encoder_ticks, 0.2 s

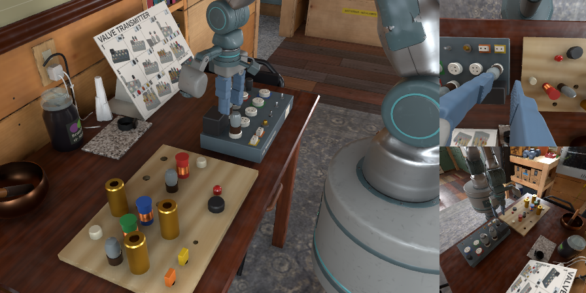R joints 3 25 120 0 33 0, 489 -24 168, 2 0 -100, 4 100 0, 37. Torso joints 184. Camera -32 693 696, 48 -64 -59, -80 -60 0
2082,2335,3418,2049,2425,2042,37,184

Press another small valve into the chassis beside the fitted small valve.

1989,2322,3430,2047,2429,2043,42,184
